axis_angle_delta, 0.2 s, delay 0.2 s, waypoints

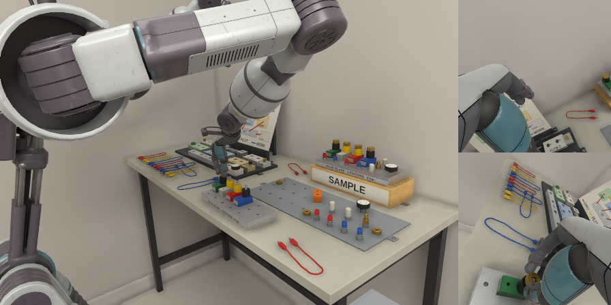R 566 89 951, 2 3 -100, 38 93 3, 15, tips 21 40 153, 34 74 155, 8 75 154. L 752 159 1326, 0 0 -100, -100 0 0, 119, tips 22 14 152, 30 -130 154, 6 -130 154. Camera -126 -869 1372, 58 76 -29, 78 -62 -7

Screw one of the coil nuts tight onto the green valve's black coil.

right position: -0.2 0.1 -0.2; rotation: 0.00 -0.01 -1.00 35.8; gripper: 0.1; thumb: 0.2 0.9 -0.2; index: -0.1 -0.5 -0.2; middle: 0.0 -0.4 -0.2
left position: 0.0 0.0 0.0; rotation: 0.24 -0.97 0.07 0.8
